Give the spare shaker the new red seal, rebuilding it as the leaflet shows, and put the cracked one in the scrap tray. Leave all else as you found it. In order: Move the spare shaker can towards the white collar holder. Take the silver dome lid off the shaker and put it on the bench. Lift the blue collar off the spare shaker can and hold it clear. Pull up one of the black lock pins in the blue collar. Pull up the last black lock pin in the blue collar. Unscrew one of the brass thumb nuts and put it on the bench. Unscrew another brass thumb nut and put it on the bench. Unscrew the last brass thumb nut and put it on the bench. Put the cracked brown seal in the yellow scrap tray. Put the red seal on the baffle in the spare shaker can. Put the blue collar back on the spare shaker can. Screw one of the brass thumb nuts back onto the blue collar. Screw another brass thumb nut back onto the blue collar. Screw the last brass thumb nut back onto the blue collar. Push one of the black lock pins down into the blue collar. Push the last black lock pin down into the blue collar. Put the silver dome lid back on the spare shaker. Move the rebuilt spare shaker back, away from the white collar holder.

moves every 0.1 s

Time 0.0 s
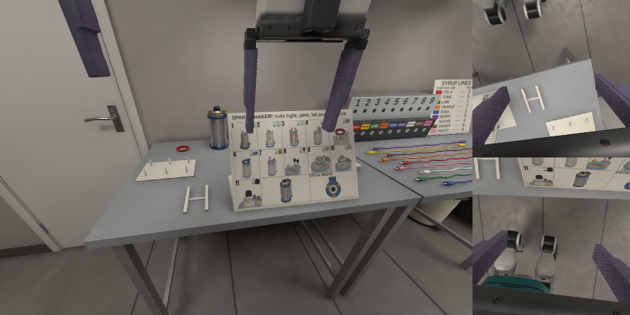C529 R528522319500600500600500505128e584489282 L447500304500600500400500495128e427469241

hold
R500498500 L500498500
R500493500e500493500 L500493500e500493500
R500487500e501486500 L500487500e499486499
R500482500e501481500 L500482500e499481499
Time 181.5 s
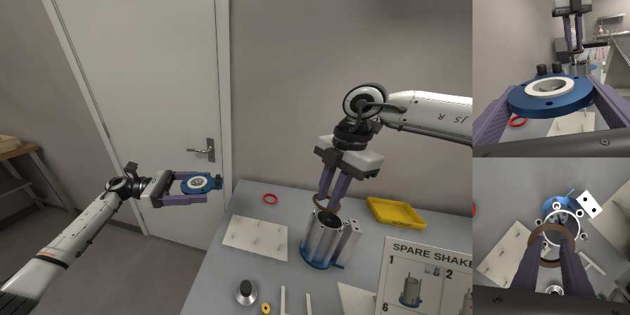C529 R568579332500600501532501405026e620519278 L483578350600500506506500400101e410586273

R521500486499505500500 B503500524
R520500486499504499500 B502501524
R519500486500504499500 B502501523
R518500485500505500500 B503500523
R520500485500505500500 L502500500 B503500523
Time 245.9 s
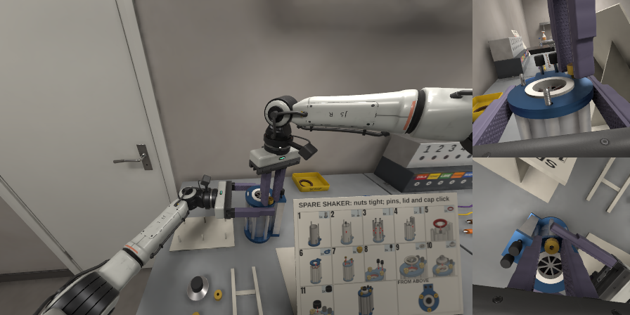C529 R530586342500600500414500449029e589511295 L533591351600500501501500400101e438590280

R499500500500446500500
R500501500500446500500
R500501500500446500500
R500500500500446500500e502505501
R500500500500446500500
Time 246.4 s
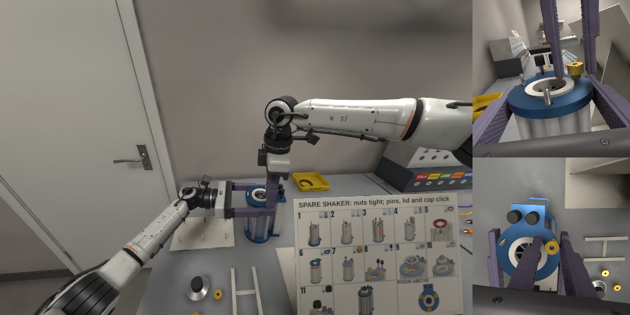C529 R530586342500600500501500400029e590516296 L533591351600500501501500400101e438590280

R500500500500446500500
R500500500500446500500
R500500500500446499500
R500501500500446499500e499502501
R500501500500446500500
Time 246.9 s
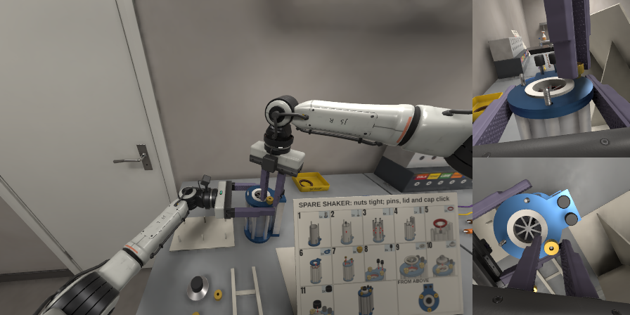C529 R530586342500600500587500451029e591519297 L533591351600500501501500400101e438590280

R500500500500451500500
R500500500500472499500
R500500501500491499500
R500500501500499500500
hold
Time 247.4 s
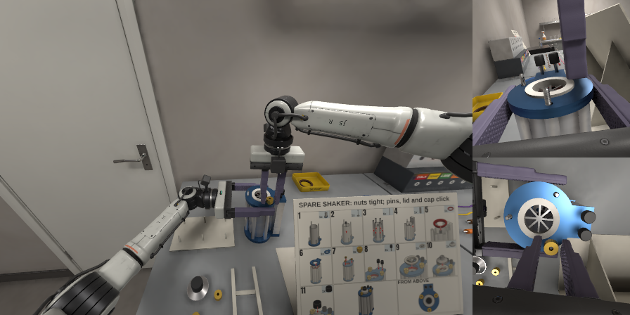C529 R530586342500600500600500495029e591521298 L533591351600500501501500400101e438590280

R500500500500500500484
R500500500500500500500
hold
hold
hold
hold
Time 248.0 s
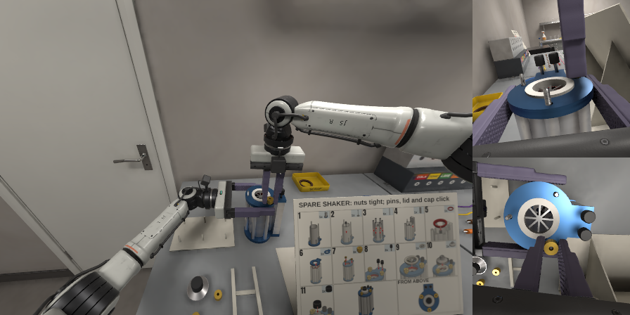C529 R530586342500600500600500495020e591521298 L533591351600500501501500400101e438590280

R500500500500505500500
R500500500500524500490
R500500500500542500500
R500500500500549500500
R500500500500551500500e499492498
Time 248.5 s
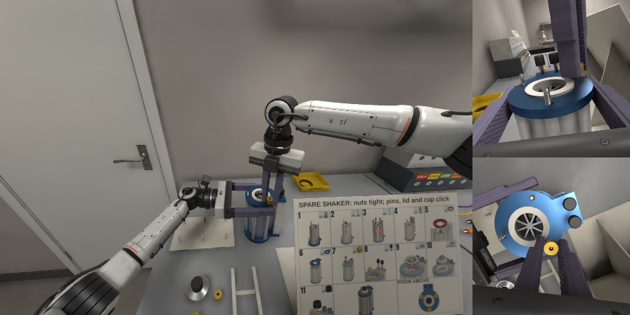C529 R530586342500600500583500444020e591520297 L533591351600500501501500400101e438590280

R500500500500551501500
R499501501500551501500
R499501501500551500500
R499501501500551500500e498492497
R499501501500551501500
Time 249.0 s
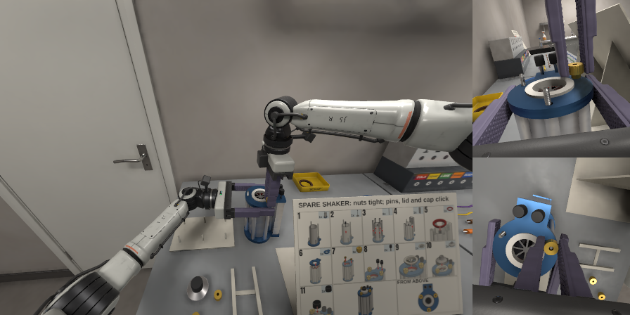C529 R530586342500600500499500400020e590516297 L533591351600500501501500400101e438590280

R499501501500550501500
R499501501500550500500
R499501501500551500500
R499501501501551500500e498491497
R499501502501551500500
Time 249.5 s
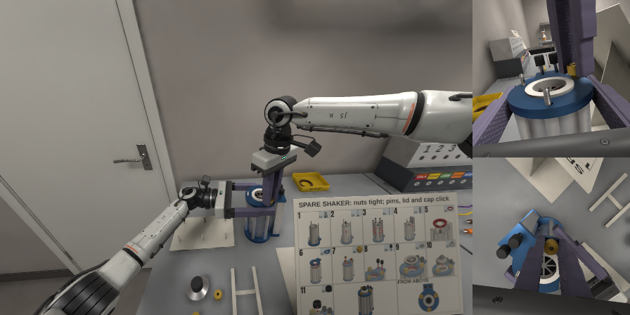C529 R530586342500600500417500445020e589512295 L533591351600500501501500400101e438590280

R500501502501551500500
R500501502501551500500e497490496
R500501502501551500500
R500501502501550500500
R500501502500550500500
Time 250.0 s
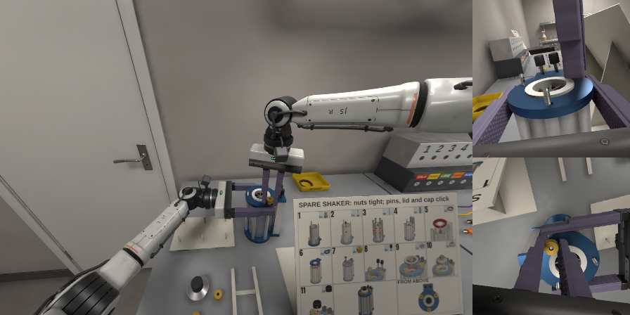C529 R530586342500600500408500538020e587507294 L533591351600500501501500400101e438590280

R500501502500551500500
R500501502501551500500e494488495
R500501501501551500500
R500501501500551500500
R501501501500551500500
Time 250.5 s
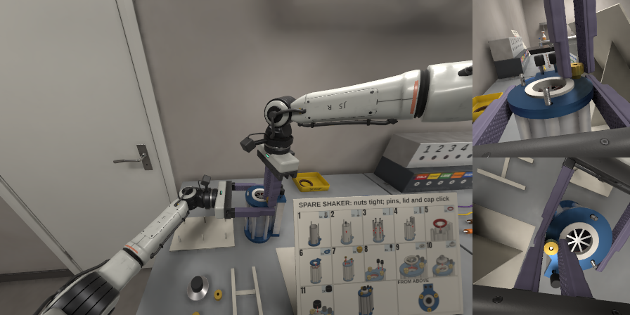C529 R530586342500600500481500598020e584502292 L533591351600500501501500400101e438590280

R501501501500550500500
R501501501500548500500
R501501501500540500500
R500501500500531500500e484485493
R500501500499526500500e467474486
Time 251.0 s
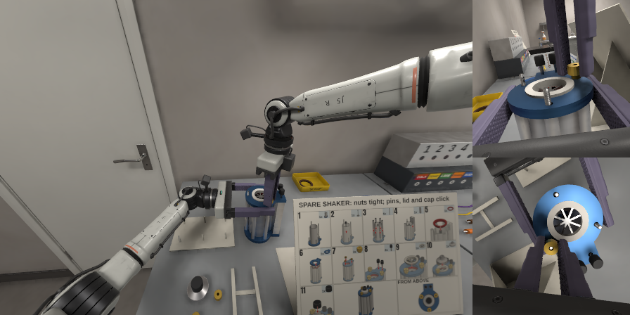C529 R530586342499600500558500581020e579496289 L533591351600500501501500400101e438590280

R500501501499518500514e471479488
R501500501500507499509
hold
hold
hold
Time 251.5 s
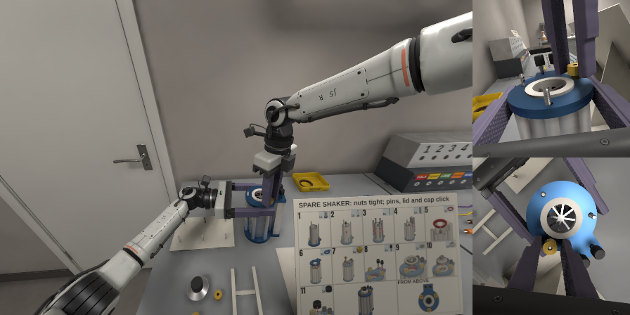C529 R531586342500600500571500571029e571490285 L533591351600500501501500400101e438590280

hold
R499501500500489500500
R499501500500467500500e518514509
R500500500500452500500e531524514
R501500501500447501500e528526513
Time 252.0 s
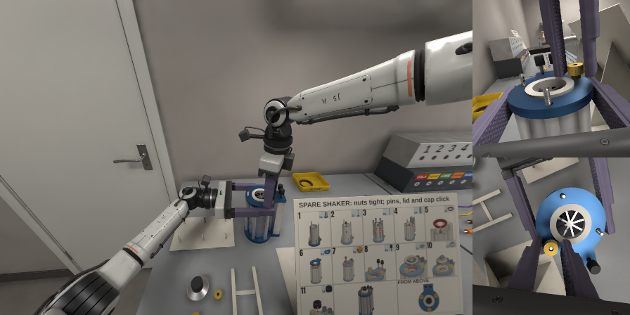C529 R530586342500600500534500594029e578496289 L533591351600500501501500400101e438590280

R501500501500446500500
R500500501500446500500
R500500500500447500500
R500501500500447500500
R500500500500446500500
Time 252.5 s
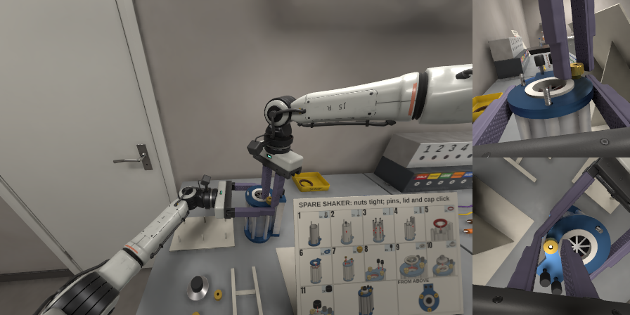C529 R530586342500600500436500577029e585504293 L533591351600500501501500400101e438590280

R500500500500446501500
R500500500500446501500
R500501500501446500500
R499501501501446500500e504507502
R500500500500446500500
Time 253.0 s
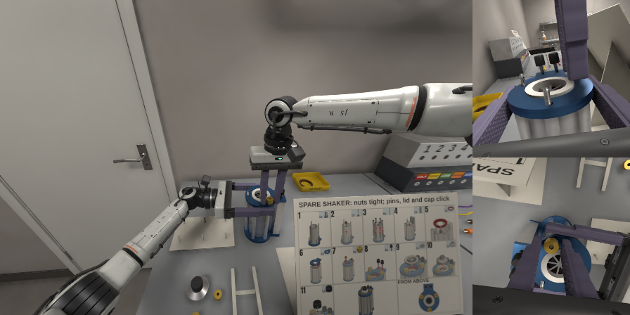C529 R530586342500600500401500483029e588510295 L533591351600500501501500400101e438590280

R500500500500446500500
R500500501500446500500
R500500500500446500500
R500500500500446500500e502505501
R500501500500446500500
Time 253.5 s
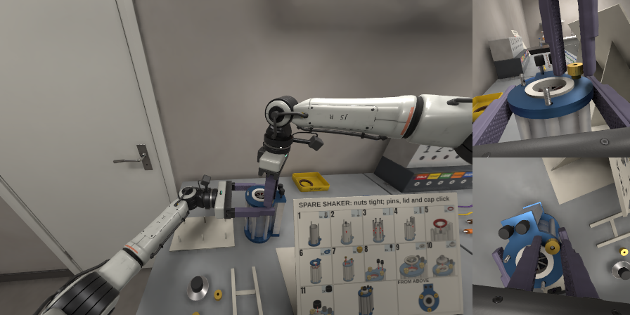C529 R530586342500600500465500406029e590514296 L533591351600500501501500400101e438590280

R500500500500446500500
R500500500500446500500
R500501500500446500500
R500501500500446500500e502505501
R500500500500446500500
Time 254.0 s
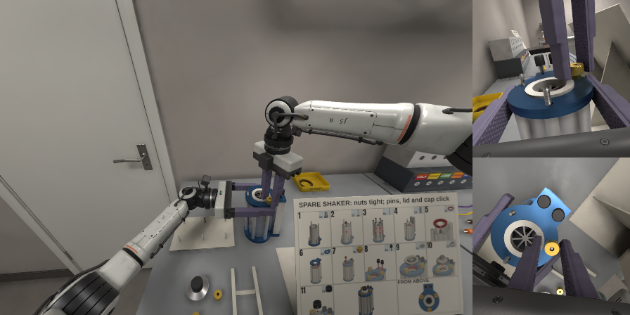C529 R530586342500600500563500423029e591519297 L533591351600500501501500400101e438590280

R500500500500446500500
R500500501500446500500
R500500501500446500500
R500500500500446500500e500503501
R500501500500456500500
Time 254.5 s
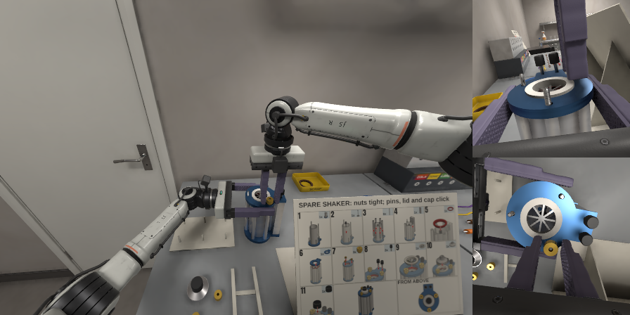C529 R530586342499600500599501516029e591522298 L533591351600500501501500400101e438590280

R500500500500478500500
hold
hold
R500500500500500500481
hold
R499500499
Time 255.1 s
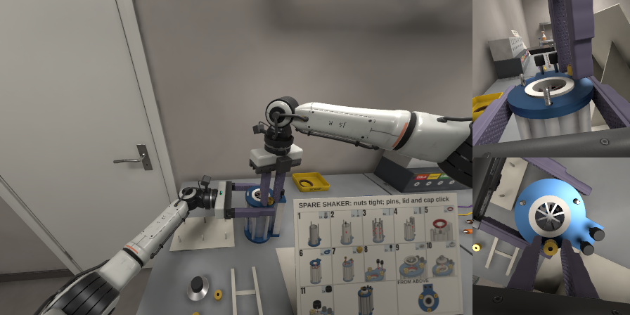C529 R530586342499600499594501535023e592523298 L533591351600500501501500400101e438590280

R500500499500504500500
R500500500500524499500
R500500500500544499500
R500500500500552500500e499493498
R500500500500554500500
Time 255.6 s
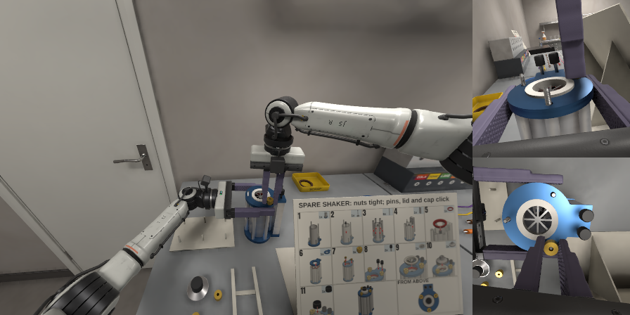C529 R530586342500600500598500480020e591520298 L533591351600500501501500400101e438590280

R499500500500554500500
R499500500500554500500
R499499500500554500500e499492498
R499499500500554500500
R499499500500554500500
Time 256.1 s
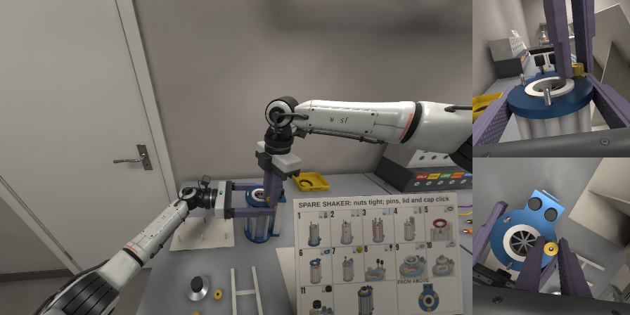C529 R531586342500600500532500405020e591517297 L533591351600500501501500400101e438590280

R499499501500554500500
R499499501500554500500e496490498
R498499501500554500500
R499499501500555500500
R499499502500555501500
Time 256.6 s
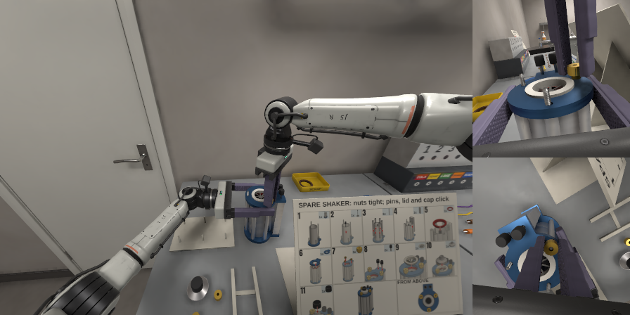C529 R530587341500600500434500425020e589513296 L533591351600500501501500400101e438590280

R499499502500554500500e495490497
R499499502500554500500
R500499502500555500500
R500499502500555500500
R500499502501555500500
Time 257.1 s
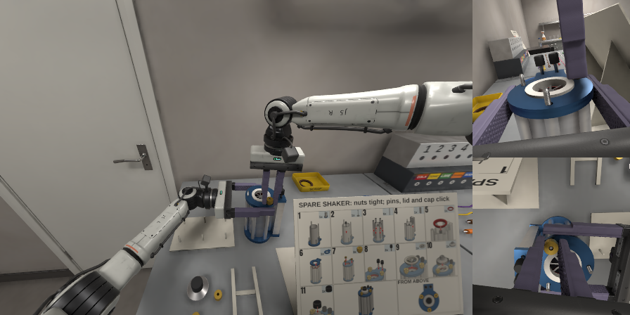C529 R530586342500600499402500519021e588508294 L534591351600500501501501400101e438590280

R500499501500555500500e494487495
R500499500500555500500
R500499500500555499500
R500500500500555500500
R500500501500556500500
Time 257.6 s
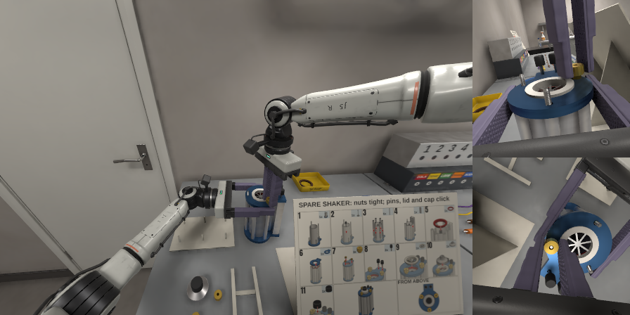C529 R530586342500600500467500594021e584502292 L533591351600500500500501400101e438590281

R499500501499555500500
R499500501500553500500
R500500501500544500500
R500500501500533500500
R500500500500529500500e482483492
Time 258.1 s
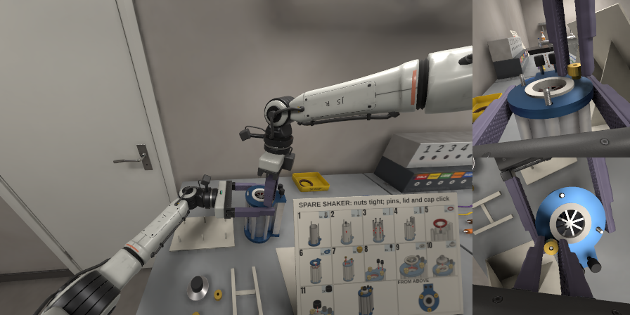C529 R530586342500600500551500586021e580498290 L534591351600500500500501400101e438590281

R500500500500526500500e467472485
R501500500500516500500e474481488
hold
hold
hold
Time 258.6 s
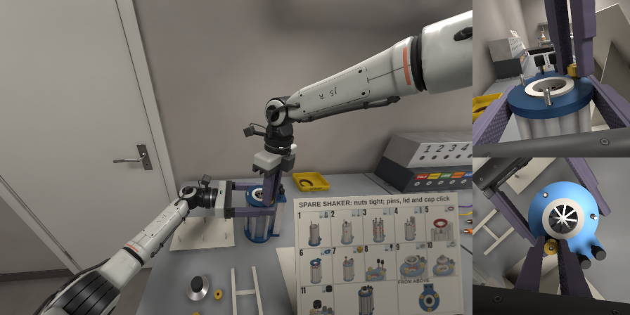C529 R530586342499600500570501571020e571490285 L534591351600500501501501400101e438590281

R501500501500500499515
R501500500500500499510
hold
hold
hold
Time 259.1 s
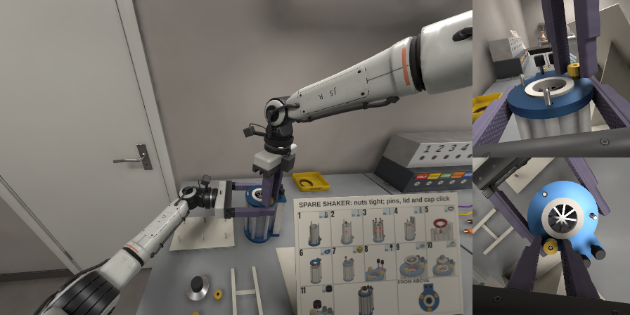C529 R530586342500600500570500571030e571490285 L533591351600500501501501400101e438590281

hold
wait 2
R499495501
R499490500500499500500
R499485499500494500500
R498483498500486500500
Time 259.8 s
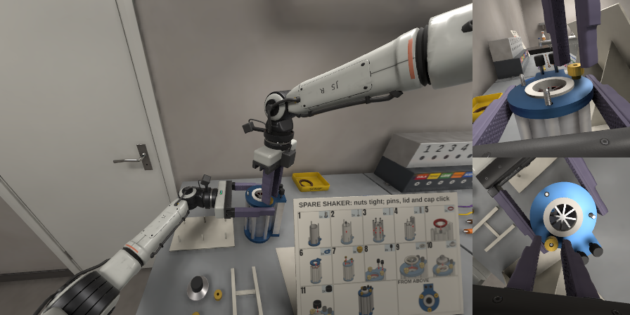C529 R530582341500600500567500574030e571489284 L533591351600500501501501400101e438590280

R495486495500473500500e513503501
R492491492500461500504e519509506
R491496490500453500500e519514509
R490498490500449500500
R490499490500448500500
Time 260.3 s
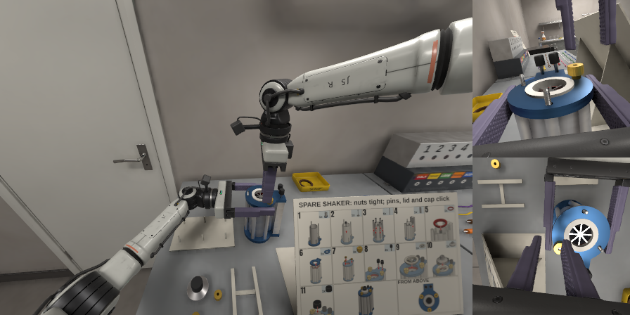C529 R526577337500600500498500600034e579493287 L533591351600500501501501400101e438590280

R490500489500448500500
R490501489499447500500
R489501489499447500500
R489502489500448500500
R490503489500448500500
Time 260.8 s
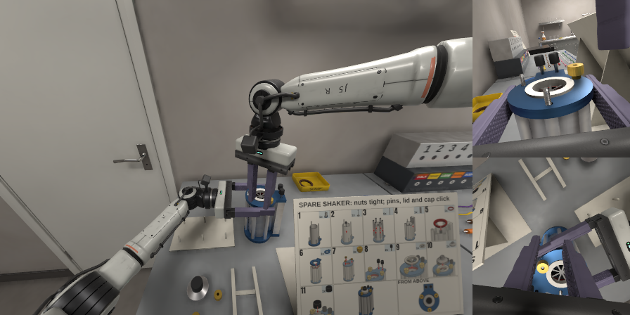C529 R520578331500600500414500551034e582499290 L533591351600500501501501400101e438590280

R490503490500447500500e502508505
R490503490500447501500e501507505
R490504490500448500500
R490504490500448500500
R490505490500447500500
